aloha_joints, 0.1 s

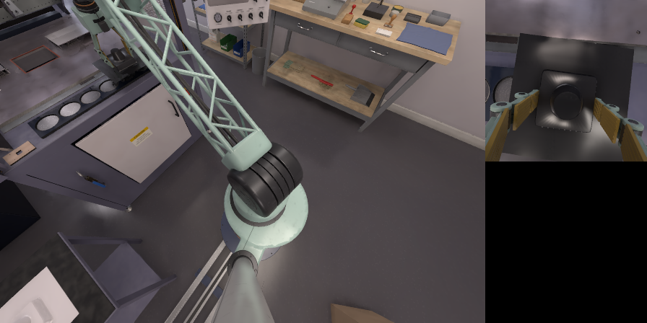R joints 19 63 46 1 62 -7, 1083 -360 1000, 16 -4 -99, -21 -98 0, 115. Torso joints 155. Base. Camera 10 154 1564, 21 -40 -89, -88 -47 0
[0.334, 1.092, 0.805, 0.018, 1.079, -0.130, 0.65, 0.155, 0.000, 0.000, 0.000]

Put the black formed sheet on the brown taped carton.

[0.348, 1.006, 0.996, 0.021, 0.980, -0.106, 0.55, 0.155, 0.000, 0.000, 0.000]
